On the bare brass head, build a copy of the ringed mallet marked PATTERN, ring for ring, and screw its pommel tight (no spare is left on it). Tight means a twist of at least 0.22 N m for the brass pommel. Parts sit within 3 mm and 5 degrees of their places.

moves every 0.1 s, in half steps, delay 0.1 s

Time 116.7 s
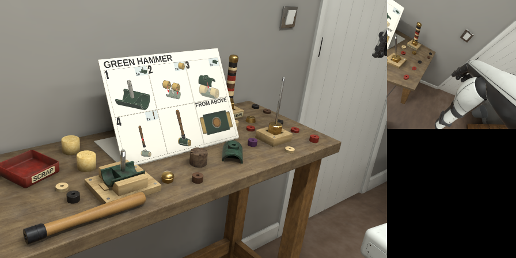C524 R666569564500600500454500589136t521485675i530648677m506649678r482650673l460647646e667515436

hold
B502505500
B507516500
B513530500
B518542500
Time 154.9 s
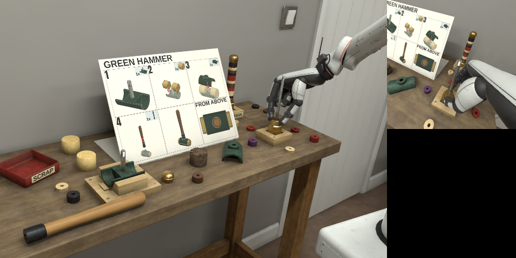C524 R576623557471592474433500574012t522543677i522587678m510564589r486561579l469559572e636517462

hold
R501498498
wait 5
Rt502513496i502488496
Rt501506499i501494499
Rt500499500i500501500
Rt500499500
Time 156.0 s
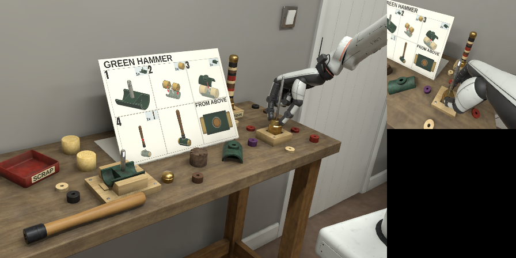C524 R576623557471592474433500574012t522542677i522588678m509564589r486561579l469559572e636517462

Rt500499500i499501500
Rt500498500i499502500
Rt500496500i499504500
Rt500491500i500510500m500497505r500498506l501497504
Rt500494500m500499505r500498505l500498504
Rt500497500m499499510r500497509l501498507
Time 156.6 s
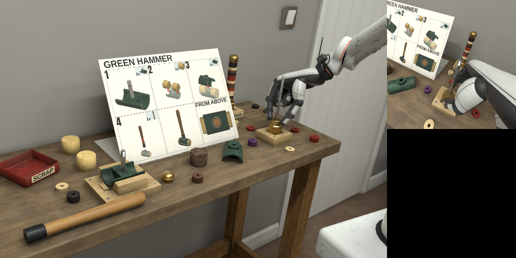C524 R576623557471592474433500574021t521536677i521594678m510563591r486560581l469558574e636517462

Rm499500509r500499506
Rm500500503r500500505l500500502
Rm500500503r500500503l500500502
Rm500500503r500500503l500500502
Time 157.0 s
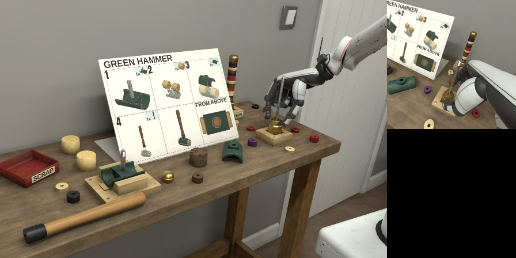C524 R576623557471592474433500574027t521533677i522600679m509562601r486558590l469557580e636517462

Rm500499504l500500502
Rm500500503r500499502l500500502
hold
hold
R507498503l501499501
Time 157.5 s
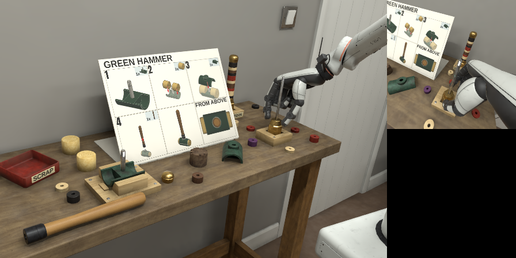C524 R576623557471592474433500574026t521533677i522600679m509561605r486557594l469556583e636517462

R518494510
R529492519
R536490528t500501500i500498500
R538492538
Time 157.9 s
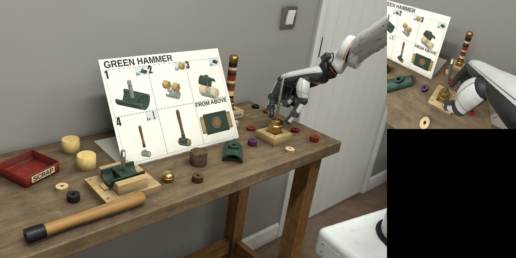C524 R580622560471592474433500574026t521533677i522600679m509561605r486557594l470555584e636517464

R539494547t500502500
R531500555501498498500
R522506560502500496500i500498500
R513512560503500497500t500501500
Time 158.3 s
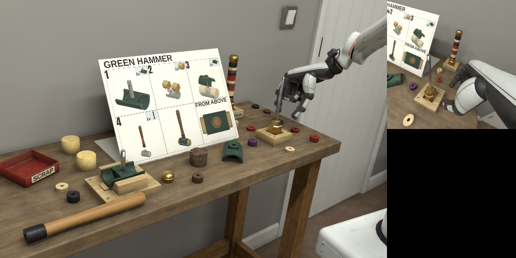C524 R588621571472592474432500574024t521535677i522599679m509561605r486557594l470555584e637520472

R507514560503500497500t500501500
R502520557504502495500
R500528556506502496500
R497530547506500496500
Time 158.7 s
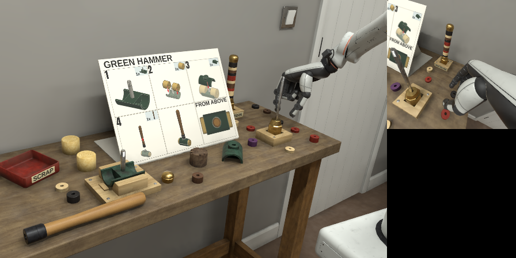C524 R589625584474593475433501574022t522536677i522597679m509561605r486557594l470555584e637525483

R496528535
R493522521505502498500
R494516513
R498506506
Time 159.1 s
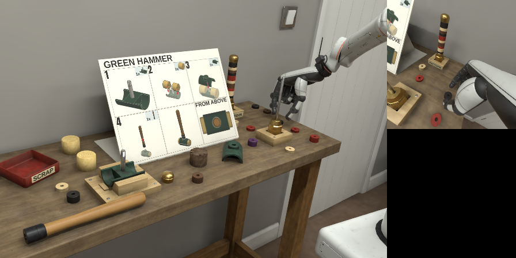C524 R588631592476594477433501574022t522536677i522597679m509561605r486557594l470555584e636530491

R499502502
hold
R501498498
hold
R501500498
R499506497
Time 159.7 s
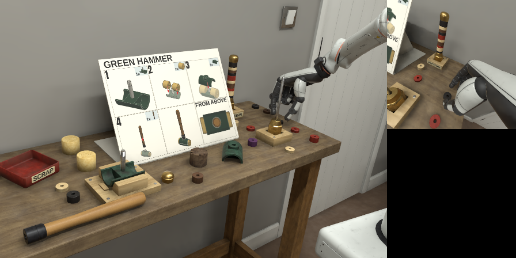C524 R588632593476595478433500574022t522536677i522597679m509561605r486557594l470555584e636530492

R500510496
R500510496
R501508498502500501500
R501508498
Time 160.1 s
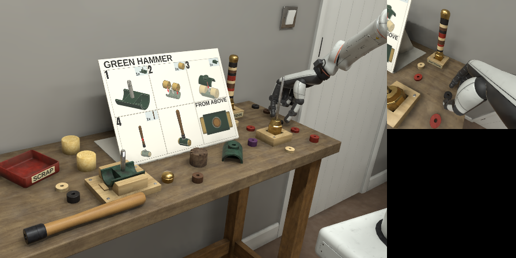C524 R588634592476595478433500574022t522536677i522597679m509561605r486557594l470555584e636531492

R501506498
R501504498
R501504498
R501504498
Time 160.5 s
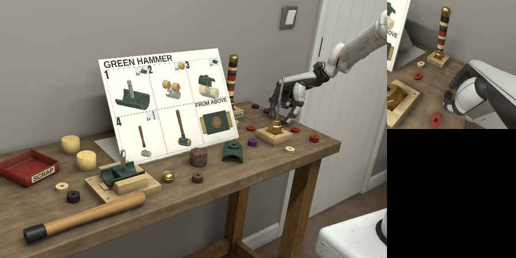C524 R588636592476595479433500574022t522536677i522597679m509561605r486557594l470555584e636531492

R500502500
R501502498
R501502498
R501498498
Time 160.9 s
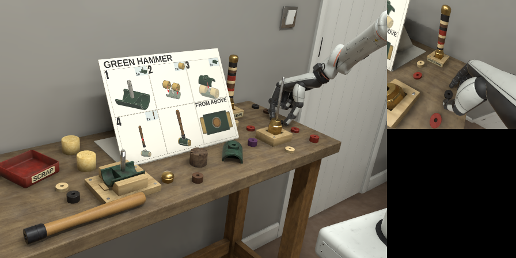C524 R588637592476595479433500574022t522536677i522597679m509561605r486557594l470555584e636531493

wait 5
R503498499
R502500501t499503500i499495499
R502500501t500505500i500493500
Ri500494500
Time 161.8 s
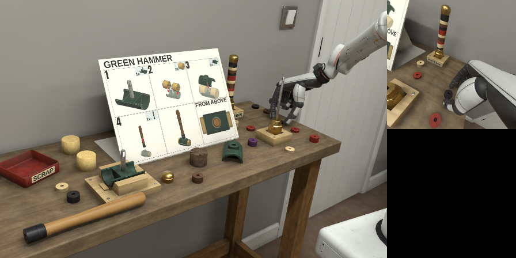C524 R588637593476595479433500574020t522537677i521595678m509561605r486557594l470555584e636531493

Rt499505500i500494500
Rt499505500i500493500
Rt499505500i500493500
Rt499501499i500498499
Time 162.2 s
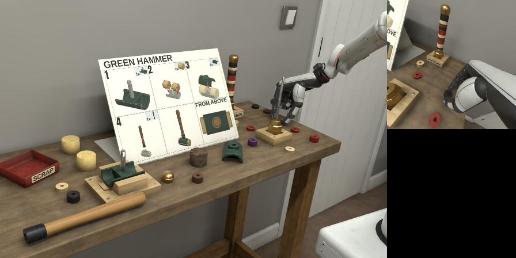C524 R588637593476595479433500574011t522542677i522587679m509561605r486557594l470555584e636531493

Rt500505498i501495498m500500499r500500499
Rt500509497i501492497m500500496r500500496l500501497
Rt500511498i501492498m500499495l501501496
Rt500507499i501494499m500500495r500500496
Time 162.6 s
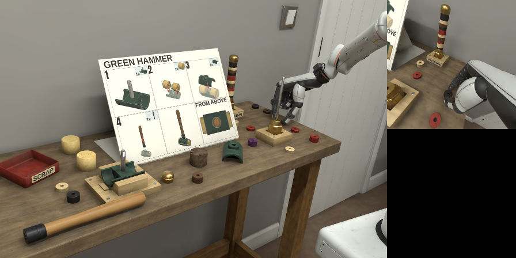C524 R588637593476595479433500574010t522543676i522585678m509562603r486557591l470556582e636531493

Rm500500495r500500496l500501497
Rm500500496r500501496l500500497
Rm500501497l500501497
Rr499502498
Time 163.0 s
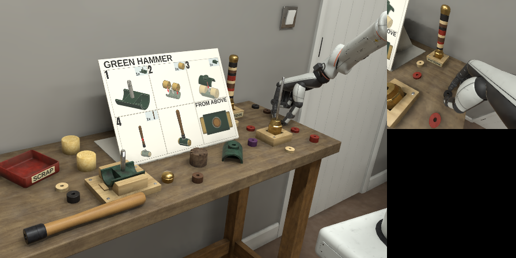C524 R588637593476595479433500574010t522543677i522585678m509562597r486557586l470557578e636531493

hold
R501496498
R501492498
R501488498
R501490498t500506499i500495499m500500499
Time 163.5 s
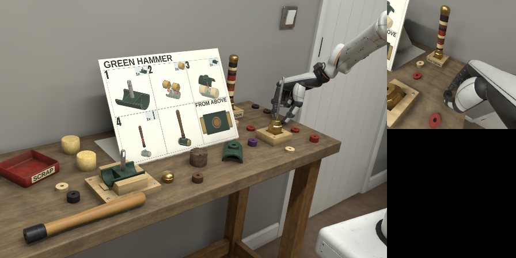C524 R588636593476595479433500574007t522545676i523583678m509563596r486559585l469558577e636531493

R501492498t500504499i500496499r500501499
Rt500504499i501496499m500500498r500501498l500500499
R501498498t499498501i499502501m499499511r500498509l501498508
Rt499499502i499501502
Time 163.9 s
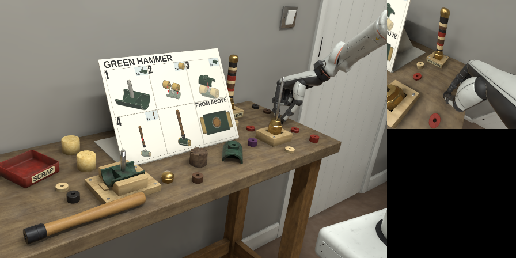C524 R588635593476595479433500574000t522552675i523577677m509563594r486559584l469558576e636531492

Rt500501501i500500501
Rt500504500i501496500
Rt500505500i501495500
Rt499500500i500499500
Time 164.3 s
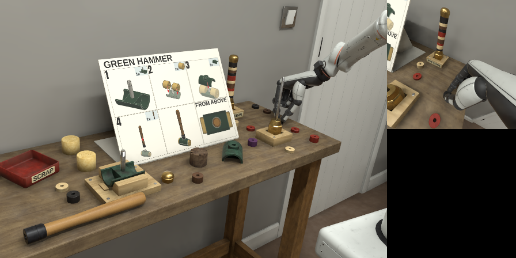C524 R588635593476595479433500574000t522552676i523577678m508562606r486557594l470556585e636531492

R501492498t500495500i499509499
R501482498t500501500i499506499
R501474498t500497500i499507500
R500474500t500493500i499508500
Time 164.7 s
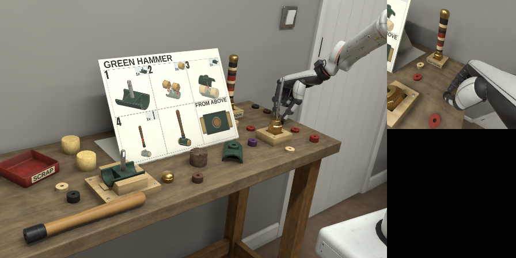C524 R588633593476595479433499574000t521551677i523582678m508562606r486557594l470556585e636530492

R498482499t500490500i499509500
hold
R501498498
hold
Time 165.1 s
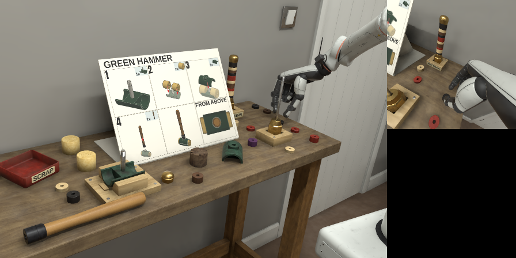C524 R588630593476595479433499574012t521542677i522590678m508562606r486557594l470556585e636530491

hold
Rt500497501i499506502
Rt499483503i498521504
Rt500467503i498538502
Rt501454499i500541498
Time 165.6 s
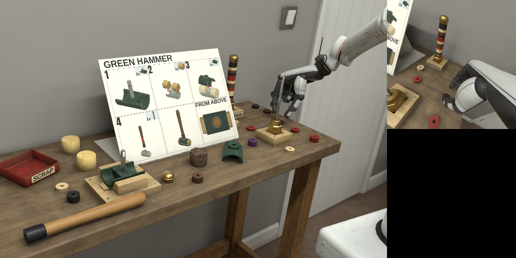C524 R588630593476595479433500574024t521536678i521599680m508562606r486557594l470556585e636530491

Rt501465496i501534495
Rt500477495i501519496
hold
Rt500495499
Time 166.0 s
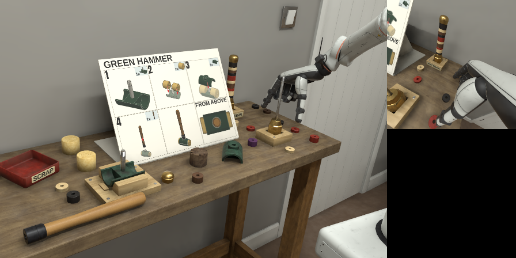C524 R588630593476595479433500574094t521489676i521646677m508562606r486557594l470556585e636530491

hold
hold
Rt500506501i500499500
Rt500511502i500494502
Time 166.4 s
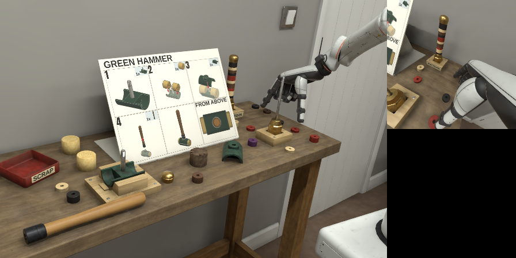C524 R588630593476595479433500574100t521484675i521648676m508562606r486557594l470556585e636530491

Rt500512501i500489502
Rt500513500i500485501
Rt500510500i500489500
Rt500511500i500491499
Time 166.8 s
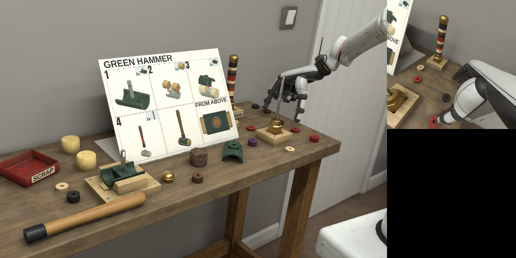C524 R588630593476595479433500574078t522499677i521635679m508562606r486557594l470556585e636530491

Rt500512500i500490500
Rt500511500i500489500
Rt500510500i500488500
Rt500509496i500489494
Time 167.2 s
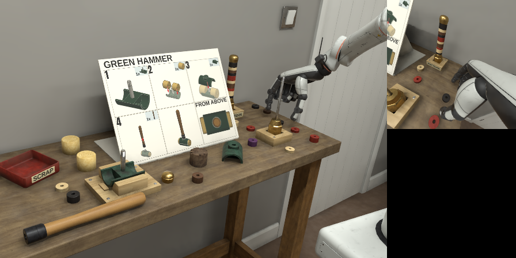C524 R588630593476595479433500574056t522514677i521621678m508562606r486557594l470556585e636530491

Rt500509490i500488486
Rt501510483i502488480
Rt500505488i502490486
Rt501504490i501497493
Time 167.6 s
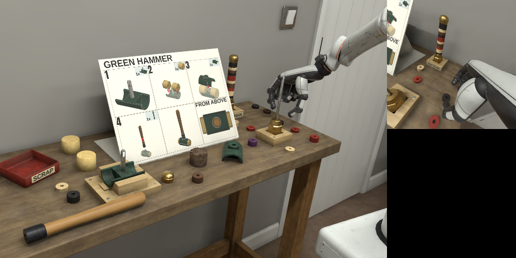C524 R588630593476595479433500574034t522527666i522603663m508562606r486557594l470556585e636530491

Rt501506494i500498499
Rt501508495i500499499m500500499r500500499l500500499
Rt500501499i500499500r500501500l500499500
Rt500501499i500499500
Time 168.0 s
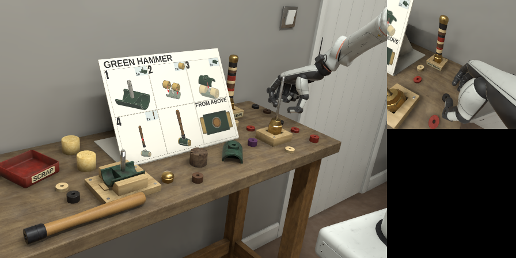C524 R588630593476595479433500574024t523535655i524598656m508562606r486557594l470556585e636530491

Rm500500501r500500501
Rl501500500
R501502498
R499506497500498500500
R500510496500494500500
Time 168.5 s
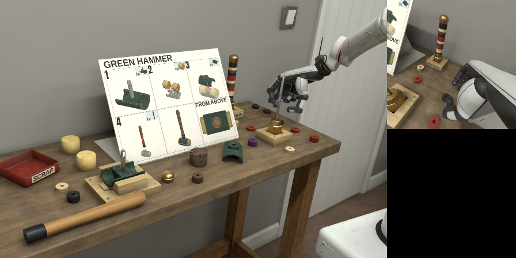C524 R588630593476595479433500574022t523536654i524598657m508562606r486557594l470555585e636530491

R498514495500492500500
R498518495500492500500
R498520495500490500500
R499520493500490500500
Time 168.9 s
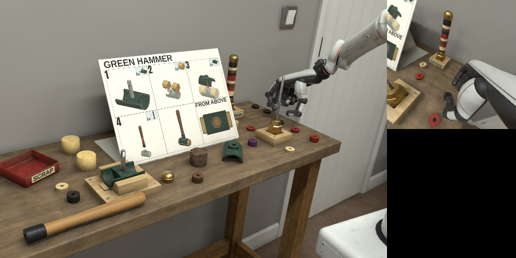C524 R588634592477595477428500570022t523536654i524598657m508562606r486557594l470555585e636531493

R500518496500492500500
R499510497500496500500
R499508497500498500500
R499502497500498500500
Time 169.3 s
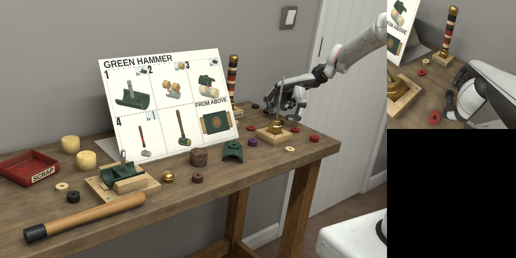C524 R588638592479595476425500566022t523536654i524598657m508562606r486557594l470555585e636533496

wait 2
R501498498
hold
R500500500
R500504500
R500506500
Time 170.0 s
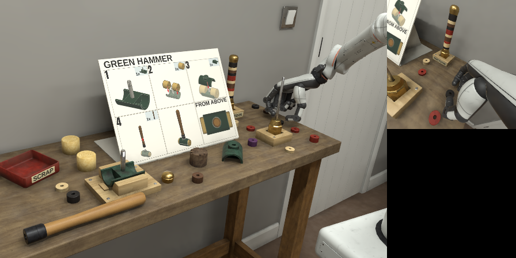C524 R587638592479595476424500565022t523536654i524598657m508562606r486557594l470555585e635534496

R501508498
R501508498
R501510498
R501508498
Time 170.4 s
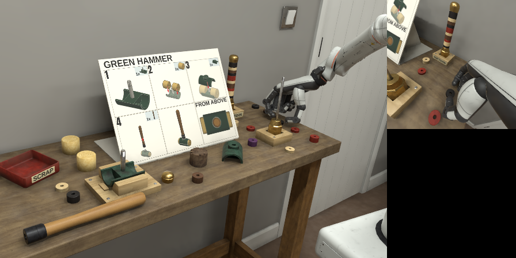C524 R587640592479595476424500565022t523536654i524598657m508562606r486557594l470555585e635535497

R501506498
R501502498
R501502498
R501502498
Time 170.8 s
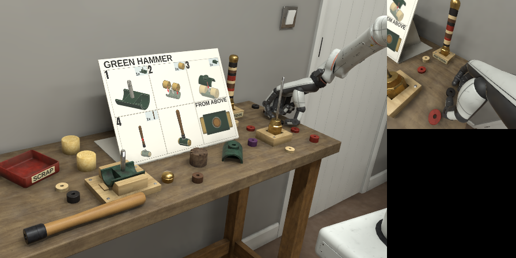C524 R587642592479595476424500565022t523536654i524598657m508562606r486557594l470555585e635535498

R501502498
R501502498
R501502498
R501502498
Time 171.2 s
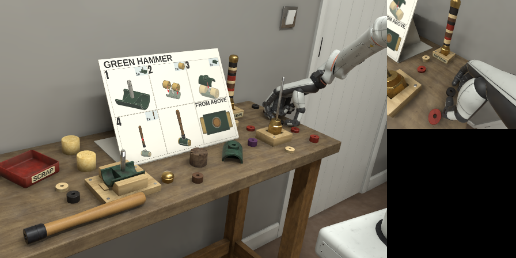C524 R587643592479595476424500566022t523536654i524598656m508562606r486557594l470555585e635535498

R501498498
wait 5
R500498496
R498498495
hold
R499500497
